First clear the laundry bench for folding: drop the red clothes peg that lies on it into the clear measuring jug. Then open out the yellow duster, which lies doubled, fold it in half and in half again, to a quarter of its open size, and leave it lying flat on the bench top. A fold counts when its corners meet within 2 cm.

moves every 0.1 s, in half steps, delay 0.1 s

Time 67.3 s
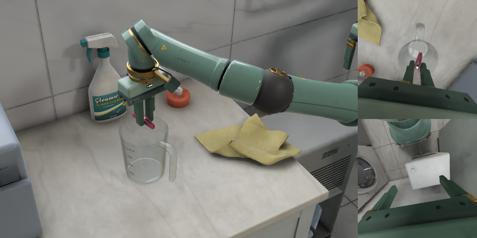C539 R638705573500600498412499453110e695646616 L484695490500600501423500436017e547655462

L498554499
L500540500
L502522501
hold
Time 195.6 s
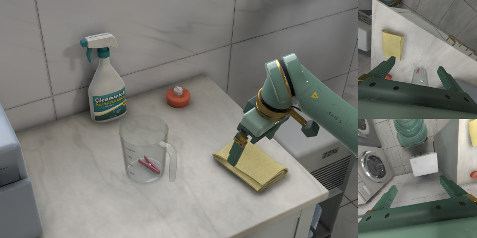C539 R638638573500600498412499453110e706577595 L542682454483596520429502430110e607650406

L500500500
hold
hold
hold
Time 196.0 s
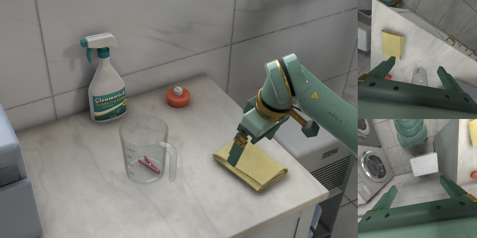C539 R638638573500600498412499453110e706577595 L542682454482596520429502430110e607650406

hold
hold
hold
hold
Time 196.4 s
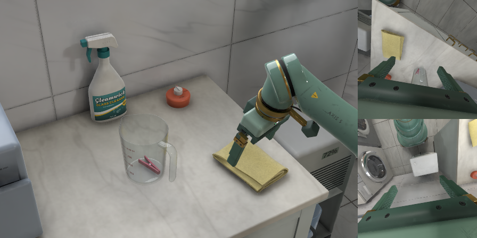C539 R638638573500600498412499453110e706577595 L542682454482596520429502430110e607650406

done
